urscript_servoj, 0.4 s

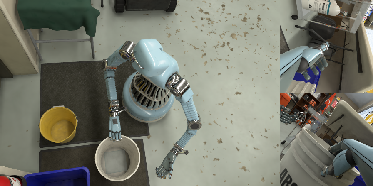R joints 26 29 -40 100 -1 -11 22, 523 48 395, 26 27 -93, 68 64 37, 1, tips 17 79 125, 24 98 128, 7 94 128, -11 100 122, -27 113 106. L joints 20 48 -42 49 58 76 151, 516 427 463, 47 -49 74, -88 -31 36, 0, tips 66 -133 67, 25 -123 113, 5 -129 120, -14 -121 115, -33 -106 98. Torso joints 71. Camera 856 207 2078, -39 -13 -91, -59 79 14
servoj([0.4453, 0.5091, -0.6959, 1.7496, -0.0117, -0.1985, 0.3798]) # right
rq_move(252) # right
set_thumb([0.017, 0.079, 0.125]) # right
set_index([0.024, 0.098, 0.128]) # right
set_middle([0.007, 0.094, 0.128]) # right
set_ring([-0.011, 0.100, 0.122]) # right
set_little([-0.027, 0.113, 0.106]) # right
servoj([0.3549, 0.8428, -0.7402, 0.8586, 1.0072, 1.3290, 2.6335]) # left
rq_move(255) # left
set_thumb([0.066, -0.133, 0.067]) # left
set_index([0.025, -0.123, 0.113]) # left
set_middle([0.005, -0.129, 0.120]) # left
set_ring([-0.014, -0.121, 0.115]) # left
set_little([-0.033, -0.106, 0.098]) # left
set_torso([0.071])

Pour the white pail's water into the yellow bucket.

servoj([0.6143, 0.6191, -0.7455, 2.0316, 0.1946, -0.7190, 0.4267]) # right
rq_move(255) # right
set_thumb([0.017, 0.090, 0.120]) # right
set_index([0.023, 0.090, 0.124]) # right
set_middle([0.006, 0.087, 0.125]) # right
set_ring([-0.011, 0.099, 0.121]) # right
servoj([0.3546, 0.8409, -0.7407, 0.8547, 1.0068, 1.3308, 2.6347]) # left
set_thumb([0.066, -0.133, 0.068]) # left
set_index([0.025, -0.124, 0.113]) # left
set_little([-0.033, -0.105, 0.098]) # left
